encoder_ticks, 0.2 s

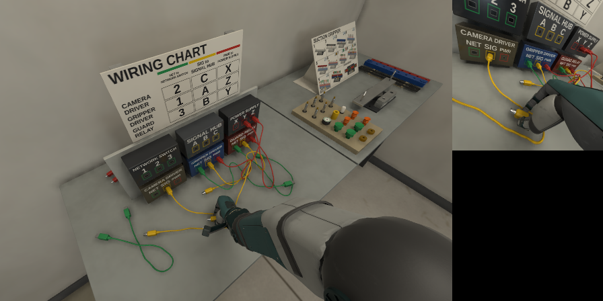R joints -77 27 130 -18 31, 143 494 17, -27 20 -94, 61 80 0, 3, tips 14 33 125, 16 58 126, 7 44 67. Torso joints 598. Base. Head 53 49. Camera -13 235 698, 40 52 -75, 79 -61 0
1172,2352,3525,1846,2400,3,14,33,125,16,58,126,7,44,67,598,0,0,2048,2647,2602

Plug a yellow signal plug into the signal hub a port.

1175,2357,3548,1791,2480,0,16,39,124,16,51,124,7,44,67,598,0,0,2048,2646,2601
